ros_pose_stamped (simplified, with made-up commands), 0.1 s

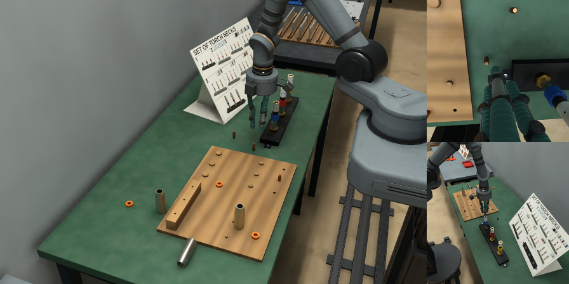R 462 -198 98, 0 0 -100, 68 -74 0, 23. Base. Camera 168 997 892, 29 -76 -58, -93 -36 0
pose: {position: {x: 0.4624, y: -0.1976, z: 0.0977}, orientation: {x: -0.932, y: -0.363, z: 0.001, w: 0.001}}
gripper: {position: 0.0230}
base: {forward: 0.0000, left: 0.0000, turn_left: 0.000}

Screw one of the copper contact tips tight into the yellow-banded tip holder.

pose: {position: {x: 0.4690, y: -0.1812, z: 0.0657}, orientation: {x: -0.932, y: -0.363, z: -0.002, w: 0.000}}
base: {forward: 0.0000, left: 0.0001, turn_left: 0.000}
